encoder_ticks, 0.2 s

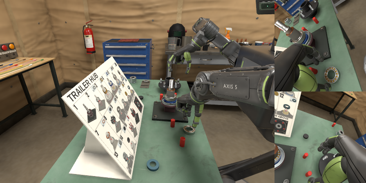R joints 130 51 -94 141 -92 93 -69, 349 -155 179, 6 14 -99, 94 -34 1, 67, tips 15 6 124, 23 88 125, 6 89 125, -10 40 66, -21 39 59. L joints -49 126 51 138 103 -34 -1, 313 103 64, 0 0 -100, -28 96 0, 53, tips 15 -13 125, 24 -81 125, 6 -81 126, -10 -40 66, -21 -39 60. Torso joints 323. Base. Camera 428 629 423, 16 -89 -43, -99 -17 -2
3524,2626,974,3649,1001,3101,1263,67,15,6,124,23,88,125,6,89,125,-10,40,66,-21,39,59,1492,3477,2623,3615,3225,1662,2036,53,15,-13,125,24,-81,125,6,-81,126,-10,-40,66,-21,-39,60,323,0,0,2048

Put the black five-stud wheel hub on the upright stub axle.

3518,2743,958,3657,976,3046,1062,61,15,10,124,23,86,125,6,87,125,-10,40,66,-21,39,60,1494,3477,2625,3614,3228,1660,2035,54,15,-12,125,24,-81,125,6,-81,125,-10,-40,66,-21,-39,59,321,0,0,2048
